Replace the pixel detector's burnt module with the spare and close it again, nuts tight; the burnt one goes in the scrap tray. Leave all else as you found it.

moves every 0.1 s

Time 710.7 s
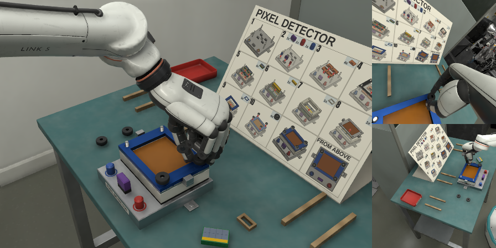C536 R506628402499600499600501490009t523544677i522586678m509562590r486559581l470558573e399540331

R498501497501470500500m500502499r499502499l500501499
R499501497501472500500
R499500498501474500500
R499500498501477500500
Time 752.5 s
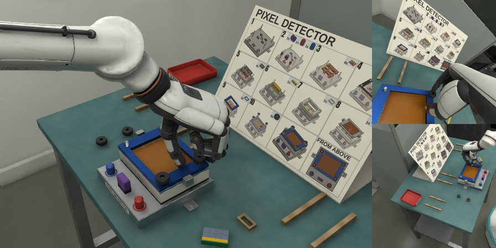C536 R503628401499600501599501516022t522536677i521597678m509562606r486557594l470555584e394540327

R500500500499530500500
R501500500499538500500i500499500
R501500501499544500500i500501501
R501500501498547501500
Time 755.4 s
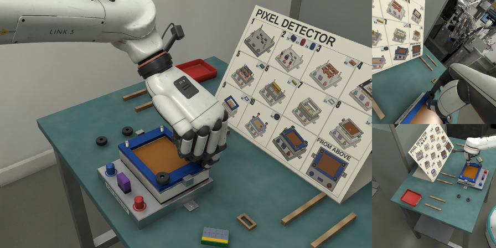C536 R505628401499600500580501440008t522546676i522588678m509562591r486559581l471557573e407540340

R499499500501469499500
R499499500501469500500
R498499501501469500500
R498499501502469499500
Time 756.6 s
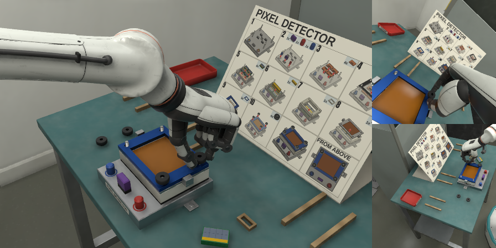C536 R505628401500600498579501561008t521549676i521592679m509564589r485561579l469559572e393540328

R496500500501478501500
R496500500501476501500
R496500500502475502500
R496499500501473502500
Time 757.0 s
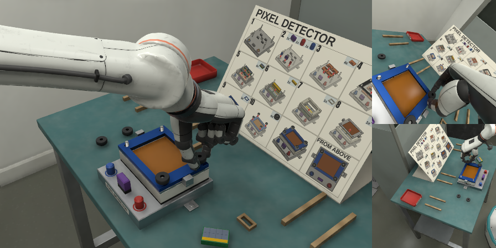C536 R505628401501600498557501582008t521549676i521592679m509564589r485561579l469559572e398540331

R497499500501471502500
R497499500501469502500
R497499499500469502500
R497499499500469502500t503504499i502485496
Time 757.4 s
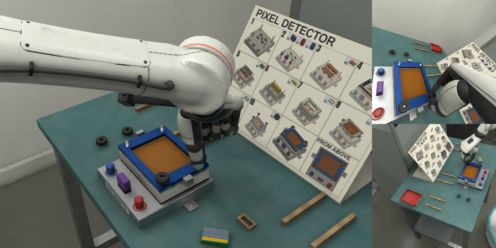C536 R505627401501600499510501600008t520548676i521591679m509564589r485561579l469559572e410540336

R497500499500469502500
R498500499500469502500
R498499499500474502500
R497499499500481502500
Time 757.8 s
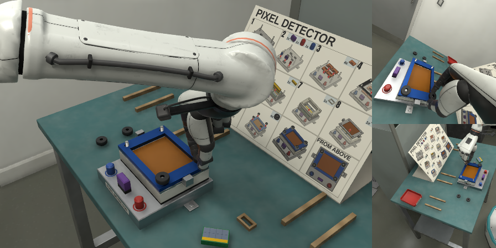C536 R505627401502600500467501594008t520547676i522589678m509564589r485561579l469559572e424543340

R497499499500489502500
R498499499499496502500
hold
hold
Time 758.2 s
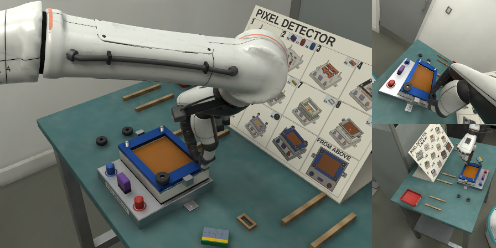C536 R504627401501600500457500590009t520546676i522588678m509564589r485561579l469559572e427544341

R499499499500500500500t504507499
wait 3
R499499499500500500500
hold
R499499499
hold
hold
R499499499
hold
hold
Ri501489497
Rt501503499i501495499
Rt500499500i500501500
Rt500499500
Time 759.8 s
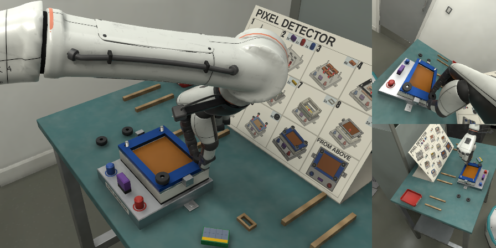C536 R505627401501600500457501590011t521544677i522589678m509564589r485561579l469559572e427544341

Rt500498500i499501500
Rt501498500i500502500
Rt501496500i500504500
Rt500493500i500507500m500497505r500497504l501498505
Ri500505500m500496507r500498504l500498504
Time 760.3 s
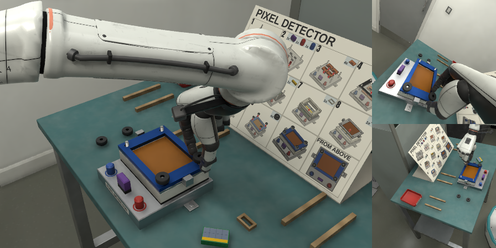C536 R505627401501600500457501590019t522538677i521596678m509562592r485559582l470558575e427544341

Rm499501508r500497509l501497508
Rm500500505r500499506l500498506
R499500499500507501500m500500503l500500504
R498500498500518501500m500500503r500500503l500500503
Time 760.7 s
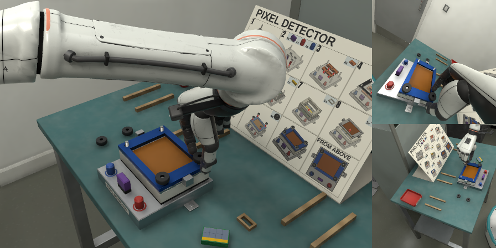C536 R504628401500600499465500594021t521536677i522597678m509561599r485558589l470556582e427544341

R497500497500529500500m500500503r500499505l500500503
R498499498500538499500m500501506
R498499499500541499500
R498499500500537498500
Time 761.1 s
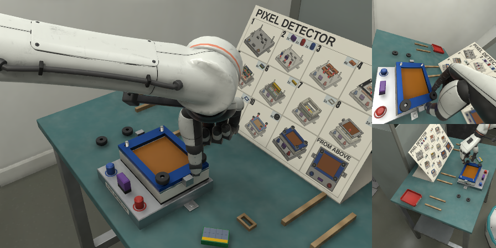C536 R504628401498600499513501599022t521536677i522597678m509562605r485557593l470556584e411540336

R499499500500534498500i499499500
R499499500501531498500
R498499500500527498500
R499499500500524498500
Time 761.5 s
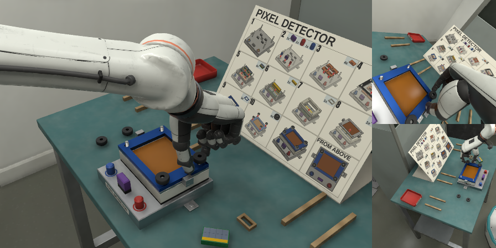C536 R504628401498600499556502583021t521537677i521596678m509562605r485557593l470556584e398540331

R499499500500524499500
R499499500500523499500
R500499500499522499500i501500500
R499499500499522499500
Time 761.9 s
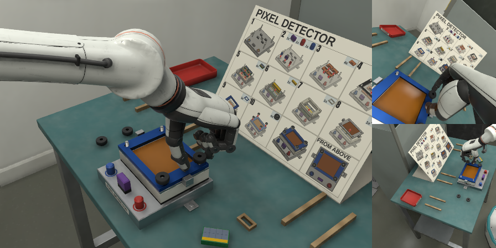C536 R504628401498600500583502555021t521536677i521596678m509562605r485557593l470556584e393540328

R500499500499522499500
R500499500499522499500
R500500501499523499500
R500500501499524499500
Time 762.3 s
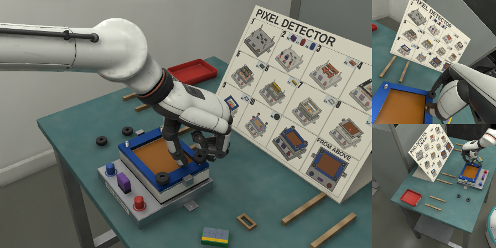C536 R504627401499600501597501523021t521536677i522597678m509562605r485557593l470556584e393540327

R500500500499525500500
R501499500499528500500
R501499500499537500500
R500500500498544500500
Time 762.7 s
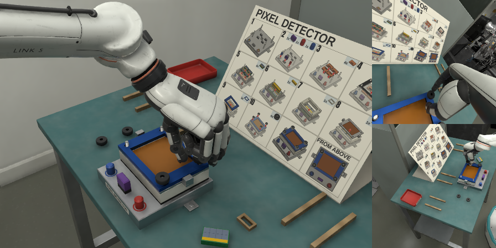C536 R504627401499600502596501474022t521536677i522597678m509562605r485557593l470556584e399540331

R500500501498547500500
R500501501498548501500
R501502500498549501500
R501502500499546501500
